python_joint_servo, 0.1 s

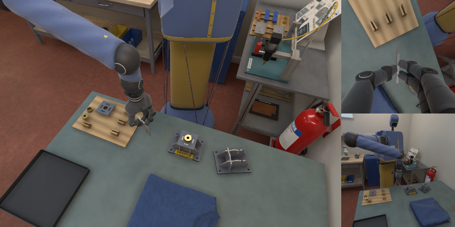R joints 102 49 -114 122 -73 1 30, 618 -254 183, -4 3 -100, -66 75 5, 0, tips 0 -12 176, 15 9 178, -15 10 177. Torso joints 837. Camera 1109 -110 941, -58 -2 -81, -4 100 0
arm.servo_j([1.776, 0.849, -1.987, 2.130, -1.266, 0.016, 0.532])
arm.gripper.move(0.000)
arm.move_thumb(0.000, -0.012, 0.176)
arm.move_index(0.015, 0.009, 0.178)
arm.move_middle(-0.015, 0.010, 0.177)
torso.move(0.837)

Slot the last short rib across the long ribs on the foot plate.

arm.servo_j([1.763, 0.756, -1.961, 2.112, -1.257, 0.017, 0.687])
arm.move_thumb(0.000, 0.014, 0.162)
arm.move_index(0.015, -0.012, 0.168)
arm.move_middle(-0.015, -0.009, 0.169)
